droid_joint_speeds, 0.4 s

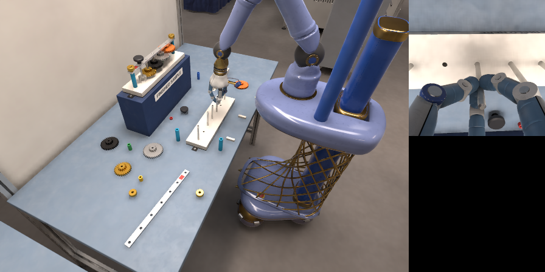R joints -23 28 -4 130 11 20 -53, 393 125 93, 3 4 -100, 46 89 5, 2, tips 0 -6 146, 10 6 146, -8 5 146. Torso joints 589. Base. Camera 14 1005 822, 32 -62 -71, -89 -45 0

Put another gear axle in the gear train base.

[0.02, 0.05, 0.02, 0.00, 0.01, -0.05, -0.01, 1.00, 0.000, 0.000, 0.000, 0.000, 0.000, 0.000, 0.000, 0.000, 0.000, 0.000, 0.000, 0.000, 0.000]
